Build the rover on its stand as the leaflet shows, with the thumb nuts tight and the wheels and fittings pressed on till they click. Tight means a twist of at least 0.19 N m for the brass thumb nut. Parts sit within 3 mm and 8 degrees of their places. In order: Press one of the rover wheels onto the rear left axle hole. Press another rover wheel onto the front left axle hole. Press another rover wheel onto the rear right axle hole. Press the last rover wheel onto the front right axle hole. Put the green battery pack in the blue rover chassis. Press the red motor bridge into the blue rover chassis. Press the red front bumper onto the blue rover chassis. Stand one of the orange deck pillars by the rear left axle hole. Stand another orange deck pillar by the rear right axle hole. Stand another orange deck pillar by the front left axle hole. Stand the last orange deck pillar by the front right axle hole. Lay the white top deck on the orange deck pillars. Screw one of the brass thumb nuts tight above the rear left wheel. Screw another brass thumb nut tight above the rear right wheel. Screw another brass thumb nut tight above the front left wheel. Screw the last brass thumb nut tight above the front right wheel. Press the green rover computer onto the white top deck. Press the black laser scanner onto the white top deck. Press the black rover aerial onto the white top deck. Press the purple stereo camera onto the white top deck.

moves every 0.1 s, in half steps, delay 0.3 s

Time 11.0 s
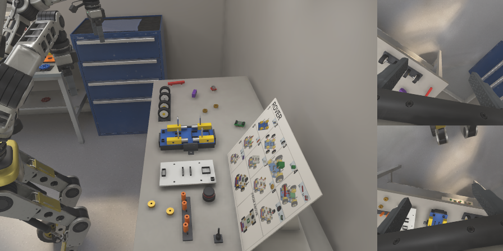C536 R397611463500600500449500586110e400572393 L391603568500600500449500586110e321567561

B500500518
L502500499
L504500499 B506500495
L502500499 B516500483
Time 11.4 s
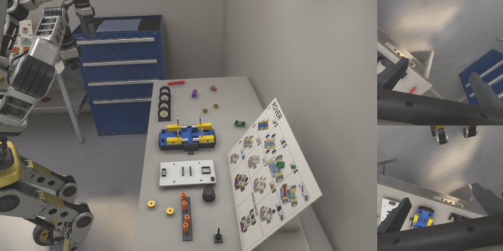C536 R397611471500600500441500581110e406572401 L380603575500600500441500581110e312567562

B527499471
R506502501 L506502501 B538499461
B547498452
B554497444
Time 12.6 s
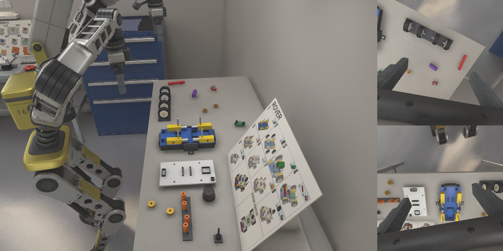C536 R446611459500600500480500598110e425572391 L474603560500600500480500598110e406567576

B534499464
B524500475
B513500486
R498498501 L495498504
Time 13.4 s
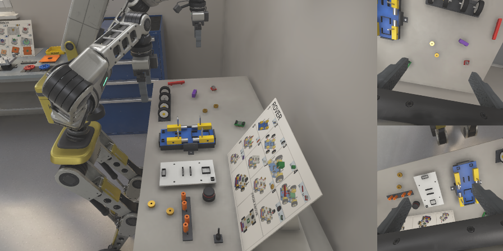C536 R463610448500600500497500600110e432572385 L507603543500600500497500600110e444567571

hold
hold
R500532500 L484518515e491510536
R500566500 L465538533e476518566
R500588500 L453550546e461520576
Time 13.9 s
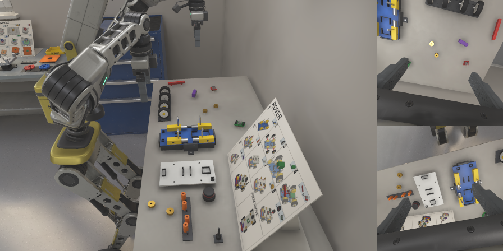C536 R463611448500600500497500600110e432572385 L507603543500600500497500600110e444567571

R500600500 L446556551
R500606500e520528486 L443562554e457540584
R500606500e522526492 L443562557e457548581
R500606500e525528495 L443562557e453550572
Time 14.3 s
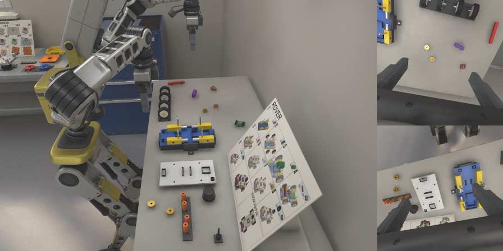C536 R463623448500600500497500600110e433576383 L501610549500600500497500600110e438570582

R500606500e528528500 L443562554e455564568
R500604500e534530504 L443562554e454570563
R501602504500502500500e540528511 L444562555e447570556
R500586526500514500500 L443560554e448580550
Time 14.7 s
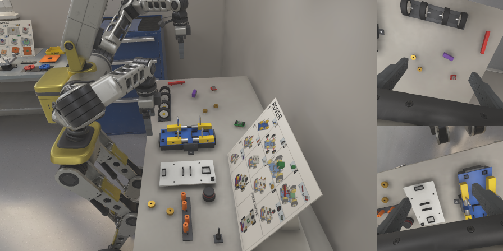C536 R463650448500600500497500600110e440584381 L486626563501600500497500600110e425584604

R502560550499530498500 L445558553
R506524577499548498500 L454552548
R507496597502560499500 L464540535
R505488604502566499500e543472607 L481520518
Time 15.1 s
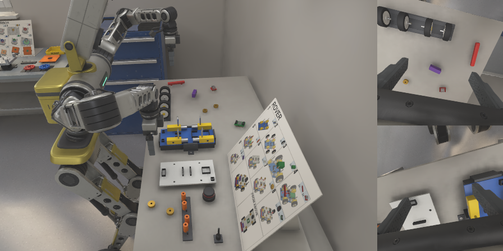C536 R463671452499600500505500600110e452587389 L474640575501600500497500600110e413602615

R504492607502566499466e532474613 L494506505
R506494609502566499500e524480612 L500500500
R507494607503566500500e516488608
R507496607501566502500e509492606
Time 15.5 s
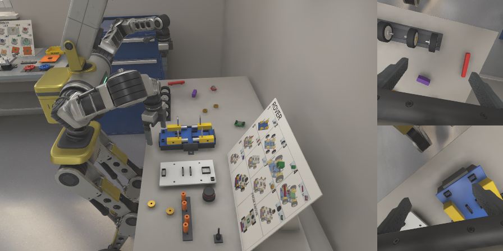C536 R464672473500600499548501588110e463581413 L467647581500600500497500600110e407610618

R507496607500566500500
R504496607502566499500
R505496604502564499500
R505496589502556499500
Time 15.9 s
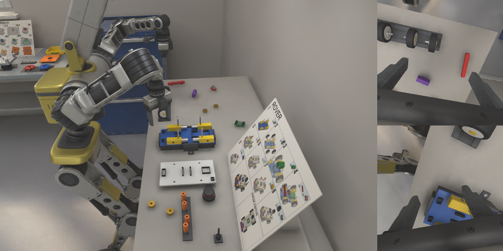C536 R466671497499600499585501553076e465580438 L467647581500600500497500600110e408609618

R506496567502542499500
R503498536502524499500
hold
hold
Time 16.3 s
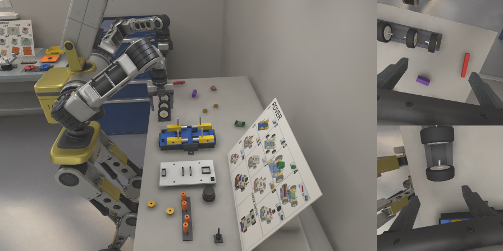C536 R466670517500600499599500514076e463581453 L467647581500600500497500600110e408609618

hold
hold
hold
hold
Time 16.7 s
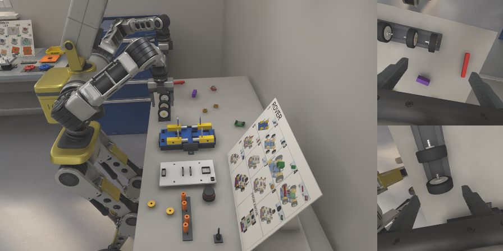C536 R467670521500600500600500504076e462582457 L467647581500600500497500600110e408609618

R501510502
R501522504500498503500
R500524503
R500522500
R500522500
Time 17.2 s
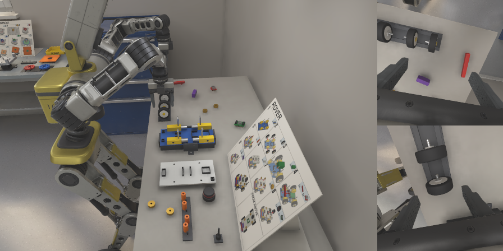C536 R467672522499600500600501504076e462584458 L467647581500600500497500600110e408609618

R500520500
R500520500e508516501
R500520500e512522498
R500520500e512522498
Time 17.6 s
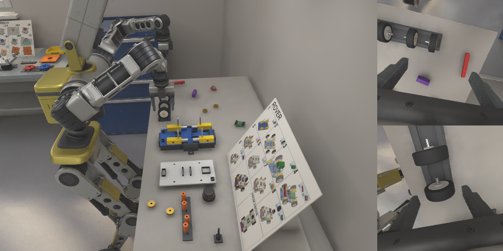C536 R467677522499600500600501505076e463586459 L467647581500600500497500600110e408609618

R500520500e508518501
R500512500e504510502
Re502504499
hold
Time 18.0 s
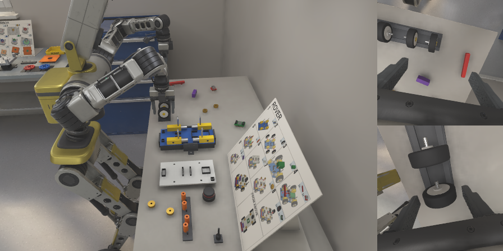C536 R467682522499600500600501505076e466591459 L467647581500600500497500600110e408609618

R500500500500500500460
R500500500500500500460
R500500500499500498460
R500500500500500500490
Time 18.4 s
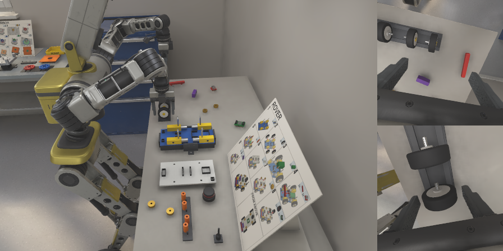C536 R467682522499600500600501505071e466591459 L467647581500600500497500600110e408609618

R500500500500500500490
R500500500500500500490
hold
hold
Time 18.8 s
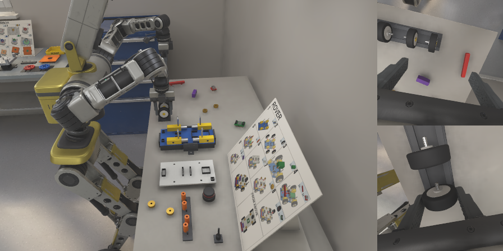C536 R467682522499600500600501505057e466591459 L467647581500600500497500600110e408609618

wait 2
R500468500
R505436496502500499500
R518426475
R535430451
R547440434
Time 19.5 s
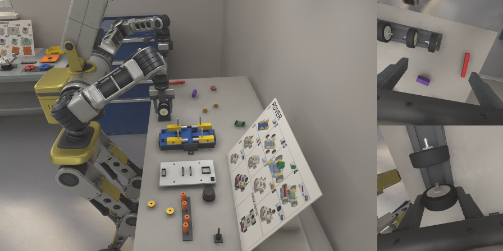C536 R467675521500600500600500505057e465588457 L467647581500600500497500600110e408609618

R553450426
R556454423
R557456421
R558464419
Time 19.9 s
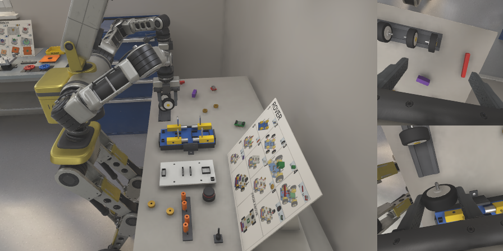C536 R477662508500600501600500505057e466582441 L467647581500600500497500600110e408609618

R560476418e494498438
R561488417
R563496416
R563502413
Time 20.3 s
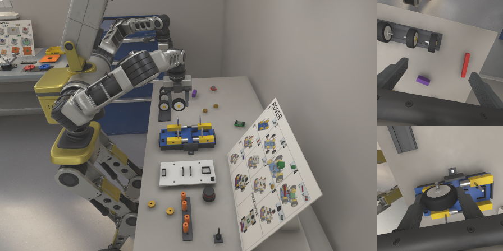C536 R488654492500600501600500505057e465581428 L467647581500600500497500600110e408609618

R562500414
R563500416499502498500
R560504418e496516467
R550522434e500518477
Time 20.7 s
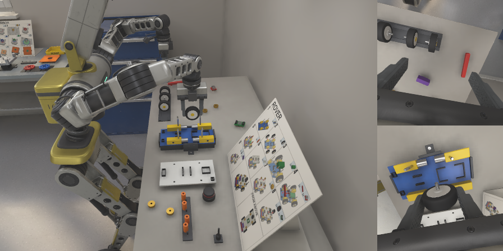C536 R504653471500600501600500505057e464585412 L467647581500600500497500600110e408609618

R535540454
R517554476
R505562493500500500500
R500564500
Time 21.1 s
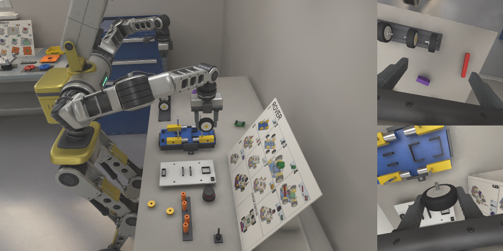C536 R515658456500600500600500504057e464590406 L467647581500600500497500600110e408610618

R500564500
R500560500
R498552501
R500530503
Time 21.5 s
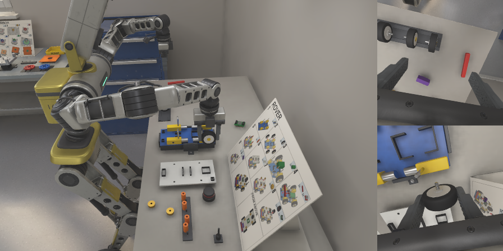C536 R516672455500600500600500504057e467596406 L467647581500600500497500600110e408609618

hold
R500500500
hold
hold
